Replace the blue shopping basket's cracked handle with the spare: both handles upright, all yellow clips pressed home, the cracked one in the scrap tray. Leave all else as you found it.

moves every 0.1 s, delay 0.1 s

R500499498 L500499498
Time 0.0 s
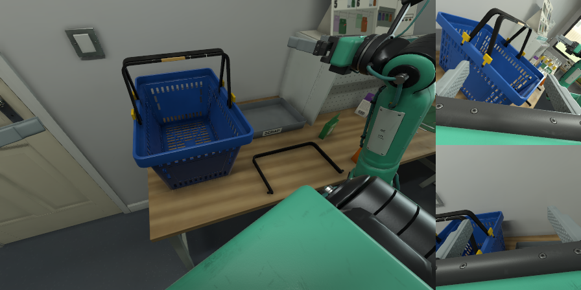C546 R556532372447507585585511552110e614615320 L419551313565507575571460442110e377624221

R498500499500498499500 L503497501500500501500
R495503500500496498500 L508494505499501503500
R491507502499492496500 L516490512497502506500
R487511503499487493500 L523485519496503509500
R484513504499485492500 L528482523495504510500
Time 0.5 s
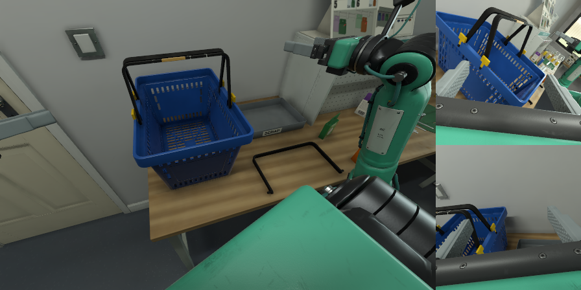C546 R552535373438512578579506562110e614616319 L426547319567516573573464441110e374616230

R483514504498484492500 L530481523495504511500
R484515503498484492500 L529480523495504511500e500459546
R484515503498484492500 L529480522495504511500e505458545
R484514503498484492500 L529481523495503511500e508458542
R484514503499484492500 L529481523495503511494
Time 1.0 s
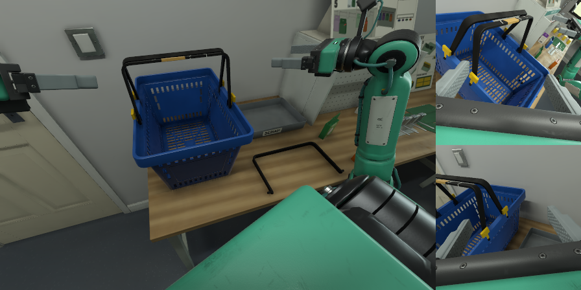C546 R543544375421524556557499582110e615614319 L442537332567537565575473439110e374594254

R485514502499484492500 L529483523495504511500
R485514502498484491500 L529485524495504512485
R485514503498485491500 L529488525495504512500
R485514503498485492496 L530491526495504511486
R486514502498484492500 L530496527496503511500
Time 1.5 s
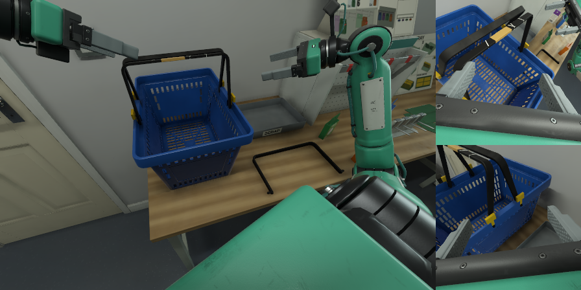C546 R534552378413539530530494595109e617607323 L458531347561557555574483435080e383570272

R486514501499484492490 L530499527496503511484e530470526
R486514500499484492500 L530501527495504511500
R486514499498484492485 L530504528495504511483
R487514497498485492500 L529505528496503511500
R487514495499485492479 L528505528496503511486
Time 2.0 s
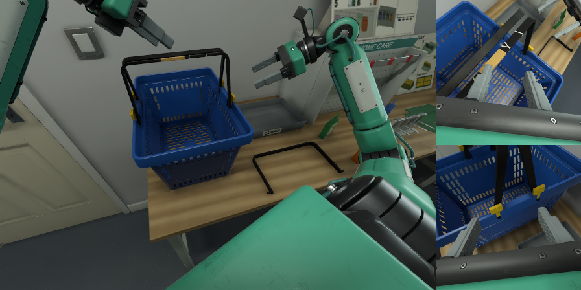C546 R527560378415552502499495600084e620595329 L474532363551574545572492431047e400553285

R487513494499485492500 L528504527496504511500
R488513493498485492486 L527504526496504510491
R490512492498487493500 L524504522496503509500
R492509493499490495496 L519503517497502507497e535473506
R494505494500493497500 L513501512498501505500e527480502
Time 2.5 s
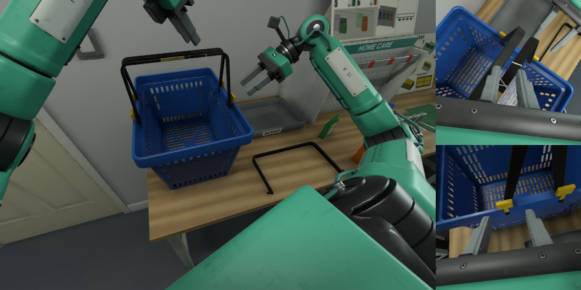C546 R520568375425563480474499596046e619584335 L487535376539585535568498427020e422537291

R496502495500495498500 L507500507500501503500e519488502
R497501497 L503500503
L500499500500500500500
R500499498
hold
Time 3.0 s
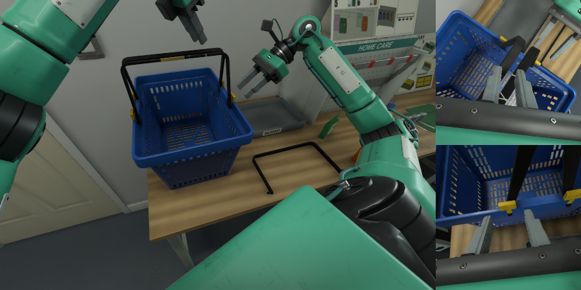C546 R519568375427564477469500595046e618584336 L490535379537587533568499426020e427534291

hold
L500499498
hold
R499498497 L500498497
hold
L499498497
hold
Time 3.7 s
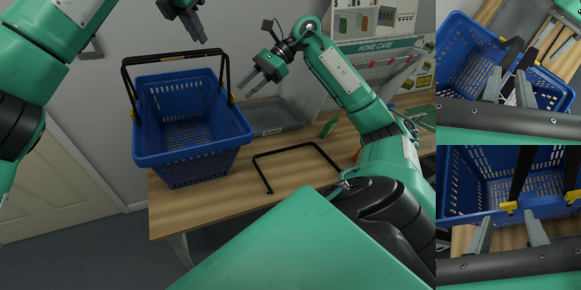C546 R519568374427564477470500595046e618584336 L490535379537587534568500426020e426534291

hold
R495503497500500500496 L499506498
R490507496500500500492 L498513498
R487509496 L498514499
R488508496500500501500 L498510499
R492505496 L500506498500500501500
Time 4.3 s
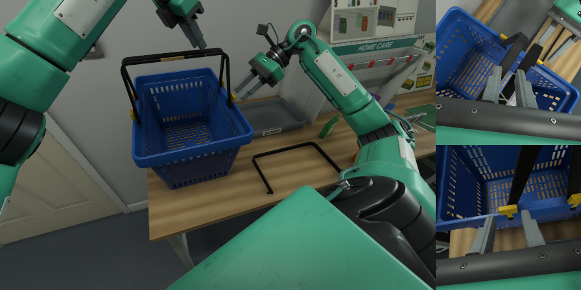C546 R515571373427564476469500595038e616586337 L489540379537587534568500427020e424538291

R496503497 L501503497
R498501498
hold
L500503499500500500500
hold
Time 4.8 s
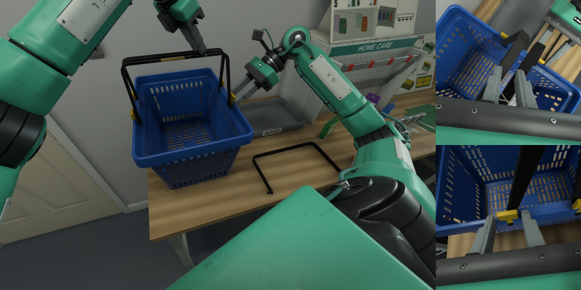C546 R513573373426563476470500595038e616587337 L489541379537587534568500427020e423538292

hold
R500499498500500500462
hold
hold
hold
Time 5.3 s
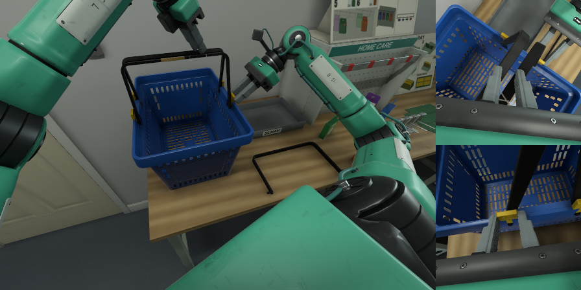C546 R513573373426563476470500595027e616587337 L489541379537586534568500427020e423538292

R499498499
R499495499
R500491499
R500486498
R500484498
R500488499
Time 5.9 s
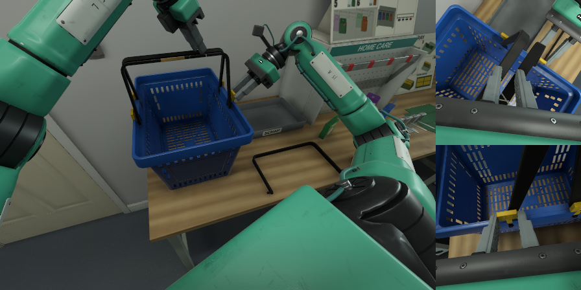C546 R513569373426563476469500595027e614585339 L489541379537586534568500427020e423538292

hold
hold
hold
R508498502 L498497498500501500500
R519498504501500499500 L494490496500502499500
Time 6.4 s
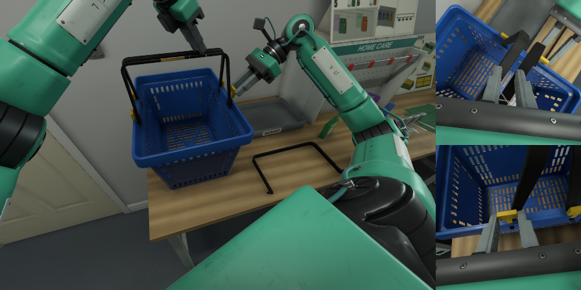C546 R514567373426563476469500595027e615584339 L489541379537586534568500426020e423538292

R532501502503499494500 L486482492501503498500
R542505497504499488500 L478479486502504497500
R543508494505500484500 L471486482502505497500
R541511491506499482500 L468495480502505497500
R540513491507499481500 L467499481502504497500
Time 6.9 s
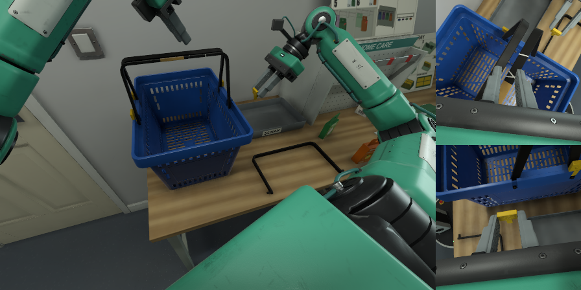C546 R535570373441579482469499595027e625577331 L477534372543584534562499422020e411539288

R540513492507499481500e509499489 L468499481502504496500
R539514491506499481500e511495487 L468498480501505497500e474518489
R537514491506499481500e511496487 L468499479501505497500
R534516491507499481500e509498488 L468499479502505497500
R531519492507499481500e510497487 L468499479502504497500
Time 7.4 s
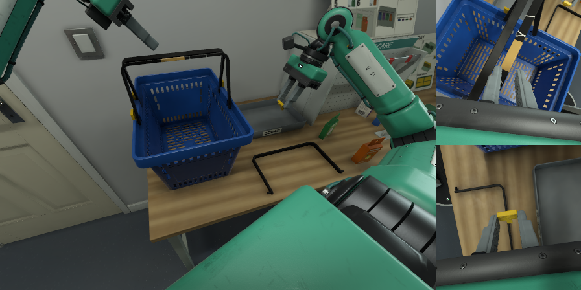C546 R555579369471595492467498594027e630578324 L459534362551579533555499417020e395549281

R528521492507499481500e511494486 L468499479501504497500
R526523493506499481500e511490486 L468499479501505497500
R523525493506499482500e510490486 L468501480502505497500
R521527493507499482500e510492486 L469505481502505496505
R518529493507499482500e506495490 L472513482502506496500
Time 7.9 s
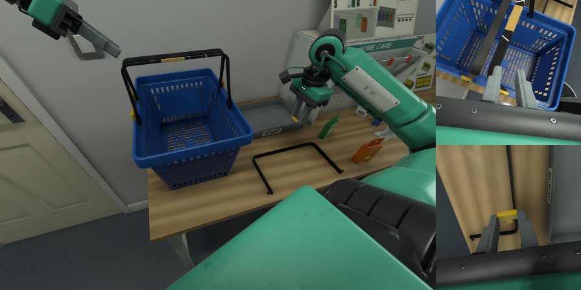C546 R569593366505600504465498593027e636575316 L442535352559575531548498412021e382557272

R515531494507499482500e504498493 L476521484502506496509
R512532494507499482500e503496496 L484527488502506496500
R511533494507499482500e501493500 L491533492502506496506
R511534494507499483500e501488502 L497536496502505497500
R510534494507500483500e499486507 L500536498502505497506
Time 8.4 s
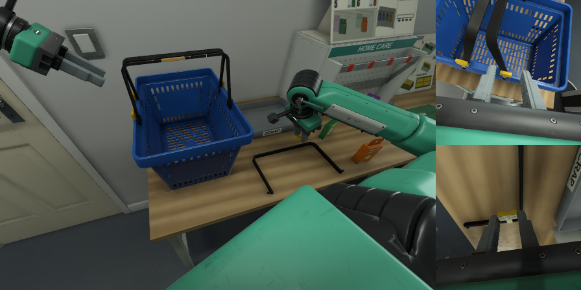C546 R576611364538591517463499593027e638573314 L435550347567569527538499408036e377573265

R510533493507500483500 L502534498501505497500
R509531494506499483500 L501533498501504497503
R507528495504499488500e491485518 L501528499501503498500
R503523497502500494500e492492514 L501521499501502498500
R502516498501500498500e494493510 L501513498501502499500
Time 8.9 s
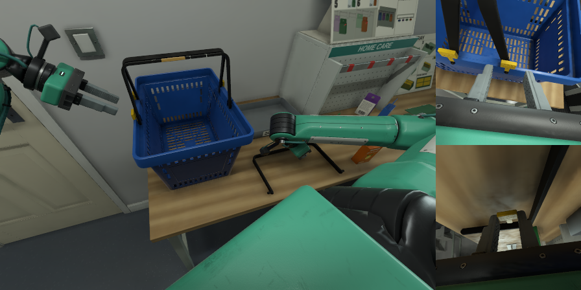C546 R581628362559577525462500592027e635566321 L436567347572565524532500405045e377586261

R501508498e496493507 L500507498
R500503498e497496504 L500503498
Re498498503
hold
hold
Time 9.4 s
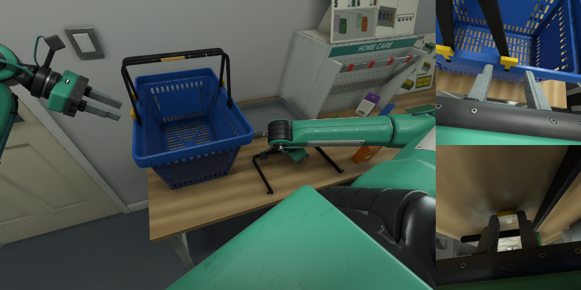C546 R581630362560576525462500592027e634564322 L436569347572565523531500405045e377587261

R500500499
R500500499500500500515
R500500498
hold
hold
R499498499
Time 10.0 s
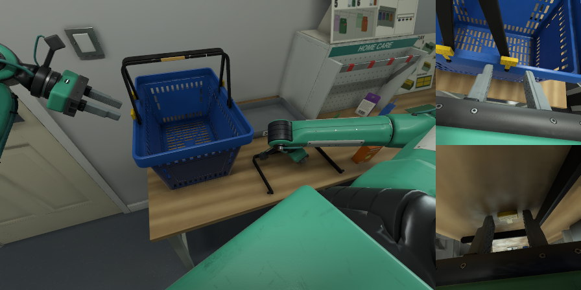C546 R581631362560576525462500592042e634564323 L436569347572565523531500405045e377587261

R497491498
R494481497501499501500
R491471500503497505500
R490464504505494510500
R491462507506493513500
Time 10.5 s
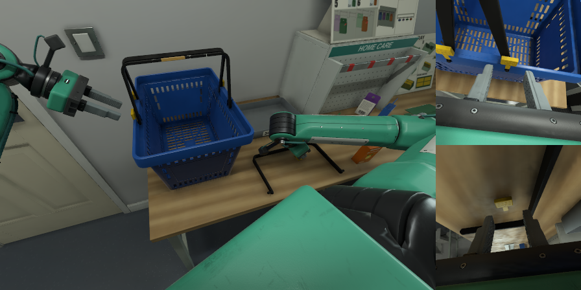C546 R577620362552580530457493590042e637570317 L436569347572565523531500405045e377587261

R492463509507492514500
R491463510507491514500
R490463509507491515500e503519483
R489463508507491515500e501511488
R488464508507491514500e500509493
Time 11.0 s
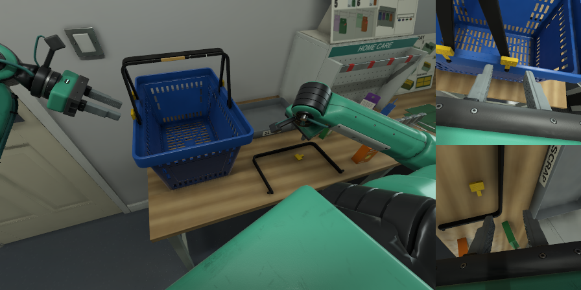C546 R572600368522586546449470581042e639583306 L436569347572565523531500405045e377587261

R485465508507492514500
R482466507507492515500
R480467507507491515500
R479468506508491515500
R476469505507491515500
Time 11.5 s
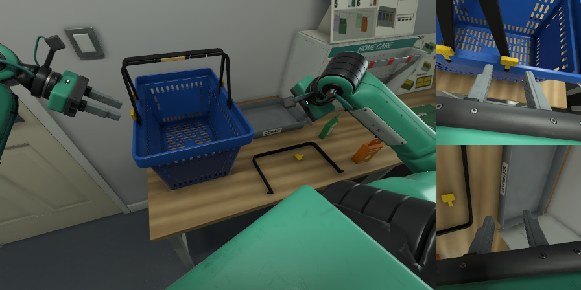C546 R562582372491581558449446567042e637589307 L436569347572565523531500405045e377587261

R474469504507491515500
R472470504507492514500
R471471504507492514500
R469472503507491515500
R468472502507491515500
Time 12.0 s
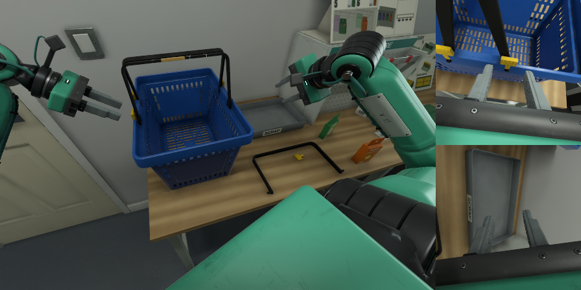C546 R547567375461566564457425551042e635588312 L436569347572565523531500405045e377587261

R468472502507491515500
R468472502507491515500
R468471502507491515500
R467471501507491516500
R464472500507491516500
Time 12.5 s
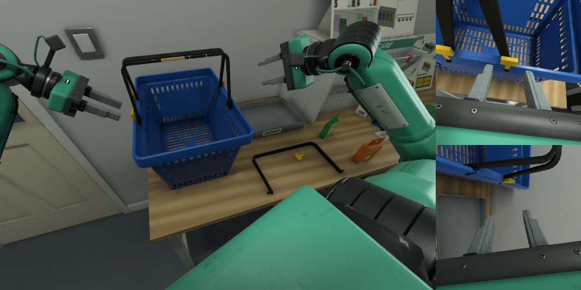C546 R530552377435543562474410535042e633585317 L436569347572565523531500405045e377587261

R461472499507492515500
R456476495506494512500
R452482491505496510497
R450489488504499506500
R450495486502501503500
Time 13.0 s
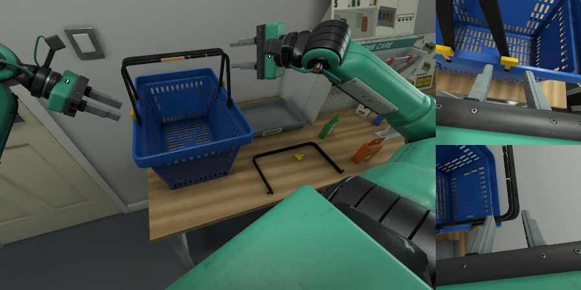C546 R505541374423523559490404524039e632563326 L436569347572565523531500405045e377587261

R451499484501502501500
R452501484500503500496e464413522
R453501485500503500500
R455500486500503500500
R463499487
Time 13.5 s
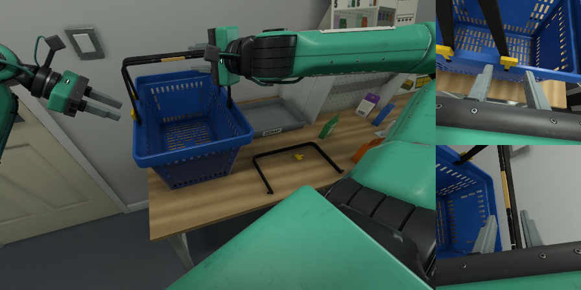C546 R480541367426523563491404525035e613521337 L436569347572565523531500405045e377587261

R471498489501501500500
R481498493501501501500
R489499495
R495500496
hold
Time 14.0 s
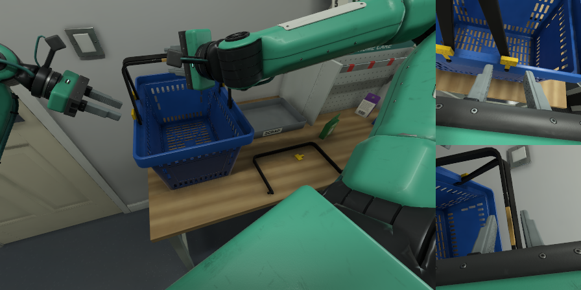C546 R470541364427522564492403524035e601511341 L436569347572565523531500405045e377587261

hold
hold
R496500503500500499494 L505504500500500499497
R492501507499501499489 L510508502500500499493
R490502508 L511510502
R491502506 L509508502500501499500
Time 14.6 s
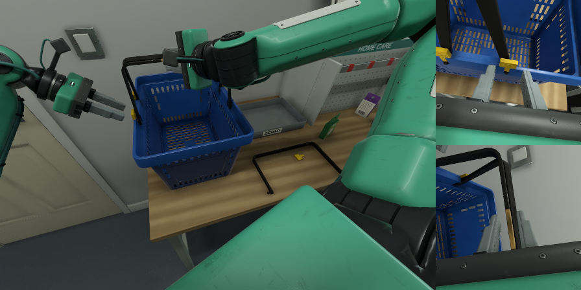C546 R468541366427523565492404525024e597509342 L439571348573564523531500405038e379589262

R493500504 L507506501
R496499502 L505503500
L503501499
R499499498500500500497
R500499498500500500497
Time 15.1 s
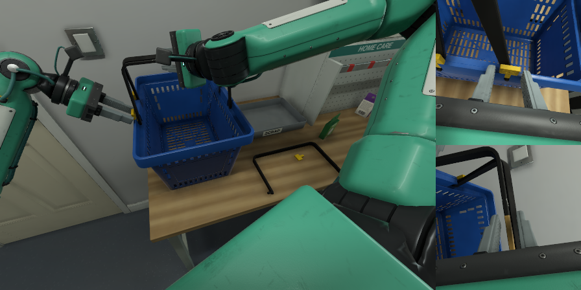C546 R465542368427523565492404525024e595509343 L442574349574564523530499405038e380591262

hold
R500499499
hold
hold
hold
R500499498500500500479 L500499498501500500462
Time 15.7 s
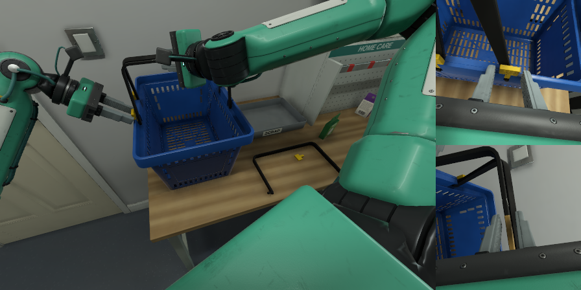C546 R465542369427523564492404526021e595509343 L442574349574564523530499405038e380591262

hold
L499499498500500500500
hold
hold
R499501497
L500497498
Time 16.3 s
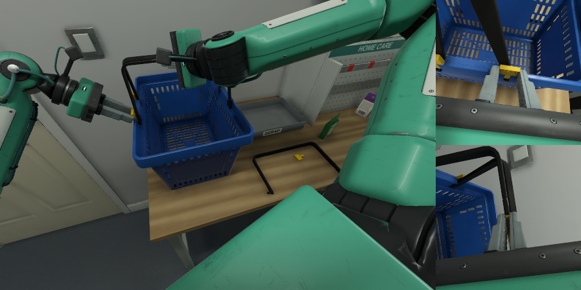C546 R465542368427523564492404525005e595509343 L442574349574564523530500405027e380591262

R500501497 L500494498
L500488499
R500501498 L500483499
L500485499
L499492498
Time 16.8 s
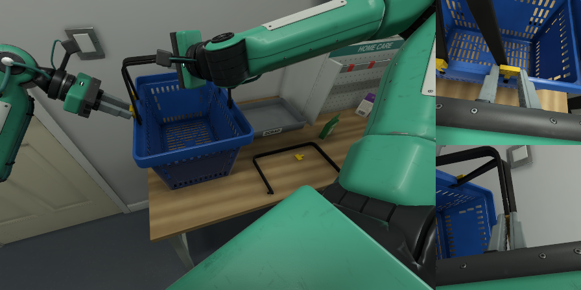C546 R465542368427523565492403525005e595509343 L442569349574564523530499405027e380587264

hold
hold
L500499499
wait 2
L500499499
hold
L500499499
hold
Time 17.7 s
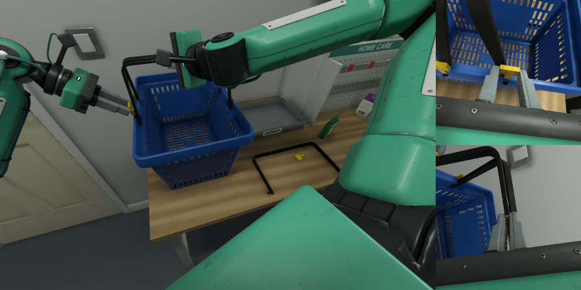C546 R465542368427523565492403525005e595509343 L442568349574564523530500405027e380587264

hold
R500498498 L492492492502500493500
R500494498 L485486485505500486500
R499486498 L489483480506500482500
R499479498 L500483478506500482500
R500475499 L505483478505500483500
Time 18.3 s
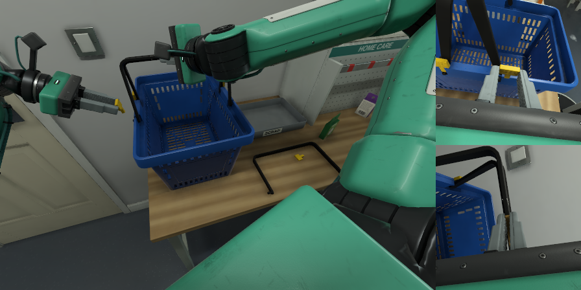C546 R465537368427523564492404526005e596507341 L439562342586543527530500405027e378597256

R503474501 L505483478505500484500
R514482505495500498500 L504485481505500486500
R527492509490501497500 L503488484504500488500e509521493
R540504511486501496500 L503492489502501492500
R546513513483501495500e538527487 L503495493501501495500
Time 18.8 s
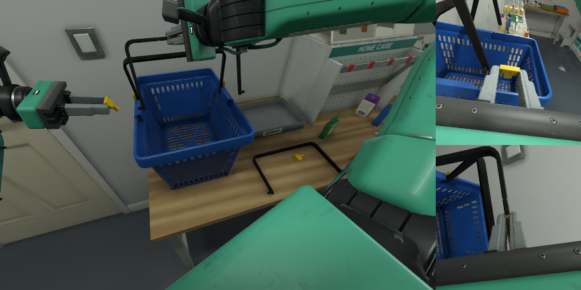C546 R476531372428534561488408538005e608508333 L441555333593520530531500405027e381608251

R548516513482501494500e536534490 L502497497
R548517512482500494500
R547517512483500494500
R547517511483501494500
R548517510482501494500 L499499498
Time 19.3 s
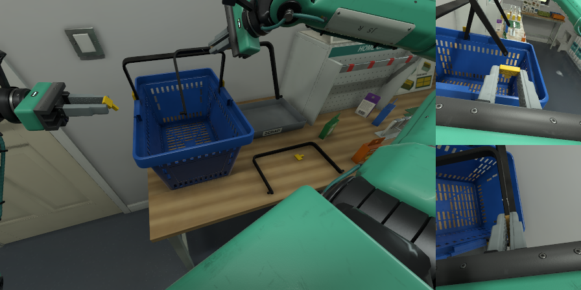C546 R501540380433558546480427565005e625530329 L441554333594518530530500405027e381609250

R548516511482501494500
R548516511482501493500
R549516511482501493500
R549516511482501493500
R549516512482501493500
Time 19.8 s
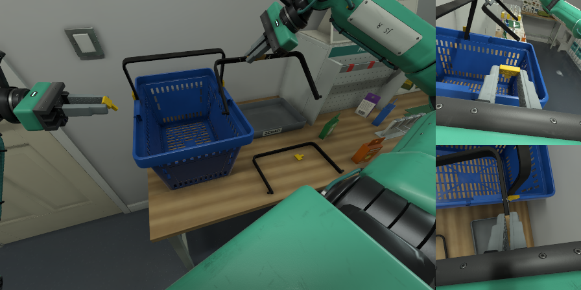C546 R527550386440576523474454585005e630548328 L440554333594518530530500405027e381609250

R548517514483501493500
R544519517483501493500
R533524524485501494500
R520529531488501495500e491471507
R506532535492501496500e484462512
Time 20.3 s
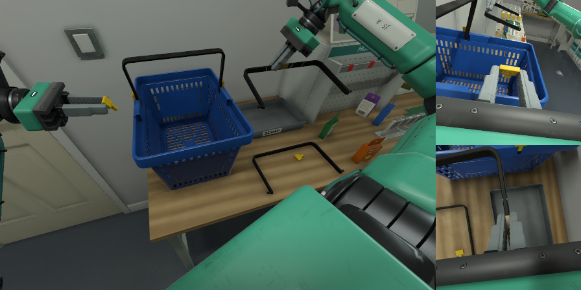C546 R546562399447585499472483594005e629546329 L440554333594518530530500405027e381609250

R495532537495500497500e476460518
R490531538497501498500
R488532537497501498500
R489533536498501498500
R489535534498500498500
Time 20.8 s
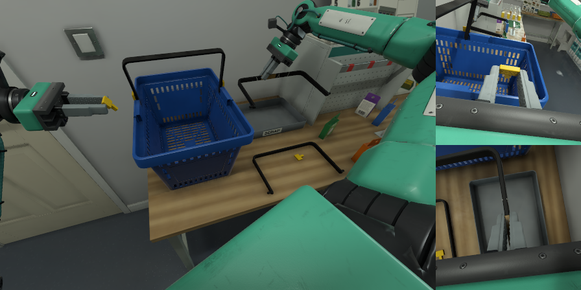C546 R542580419450586492471492595005e613529340 L441554333594518530530500405027e381609250

R490539529497500499500
R491543523497500499500
R494545515498500498500
R496544508498501498500
R498537504498501499500
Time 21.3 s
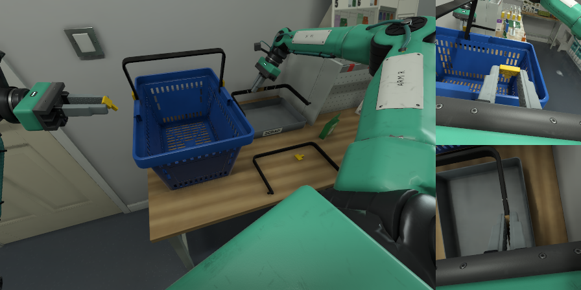C546 R538603431452587488471498596005e597533352 L441554333594518530530500405027e381609250

R499529502498500499500e482509511
R499519500e483502509
R499511499e487500507
R500504499
hold
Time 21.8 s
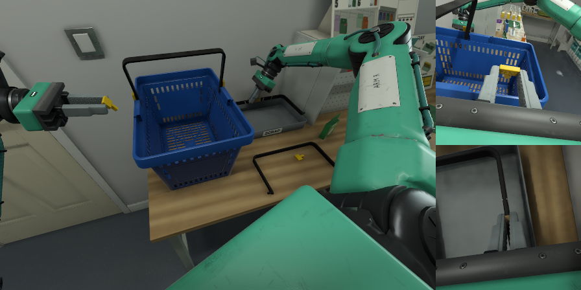C546 R538614432452587486471499596005e592534355 L441554333594518530530500405027e381609250

hold
hold
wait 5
R499507498
R499517498e490506506
R499523499e486507508 L500500498
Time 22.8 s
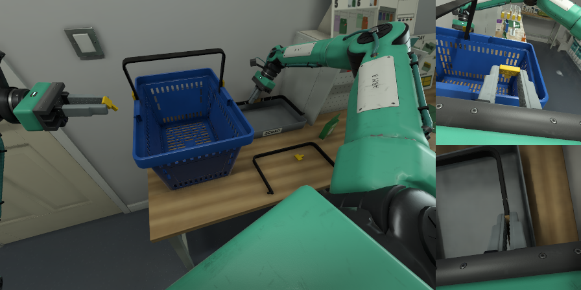C546 R538616432452587486471500596005e591536356 L441554333594518530530500405027e381609250

R499524499e486508508
R499522498500500501500e482505509 L499499498
R499517498e476499510
R500511499e477497508
R500506499e482498506
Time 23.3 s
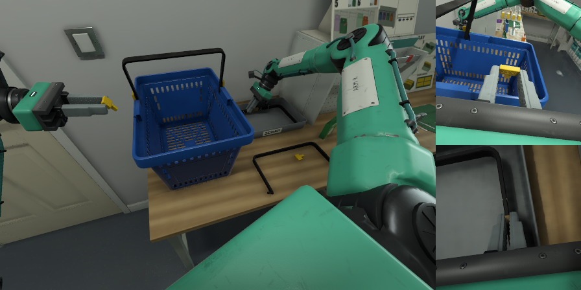C546 R537628432451586486471500596005e582535359 L441554332594518530530500405027e381609250

hold
hold
hold
hold
R500498498500501500515
hold
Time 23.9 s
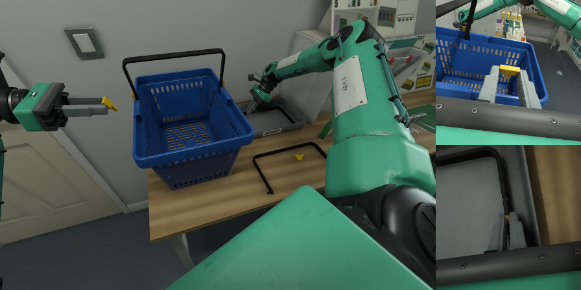C546 R537630432452586486471499596005e580535360 L441554332594518530530500405027e381609250

hold
hold
R499497499
R499490498
R498479497
R498464494
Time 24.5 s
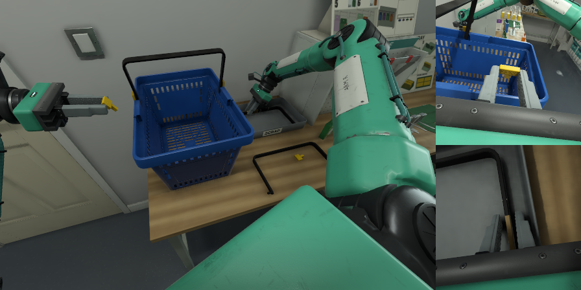C546 R537627432451586486472500596020e581532359 L441554332594518530530500405027e381609250

R498454490
R502459475
R508472460e526468476
R515484451
R519492449500499500503
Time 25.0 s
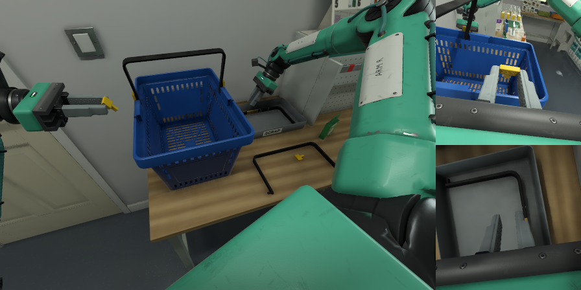C546 R539609420451586487472499596020e595516347 L441554332594518530530500405027e381609250

R523497450
R527499452499499500504e531489470
R531501453e527489469
R534502455499500499503e526491469
R535503456e523490469
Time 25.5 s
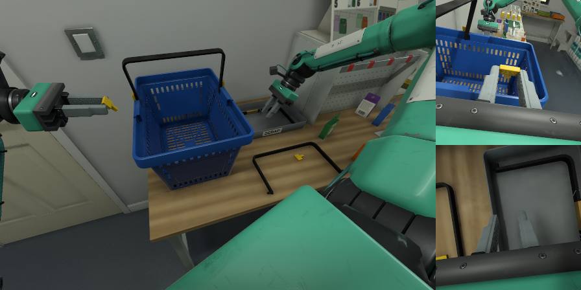C546 R553608395451586486471499596031e613509328 L440554333594518530530500405027e381609250

R535503457499499500503e518488470
R532507459e514491474
R528513463e511495480
R519519473e507502491
R509522483e505508501
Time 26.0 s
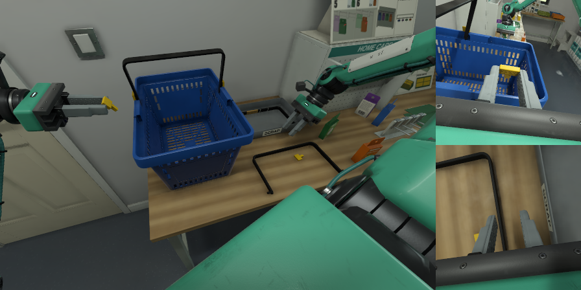C546 R569614375451586486471499596033e621505316 L440554333594518530530500405027e381609250

R504519491e502509506
R502511495
R501504496
R500500497
hold
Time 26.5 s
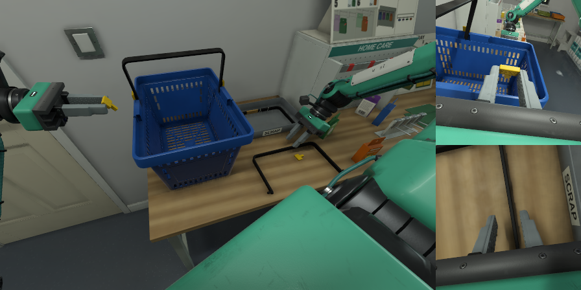C546 R571621371452586485470500595033e622507317 L440554333594518530530500405027e381609250

hold
R496505500501500500497
R493511500
R492513500
R492512500
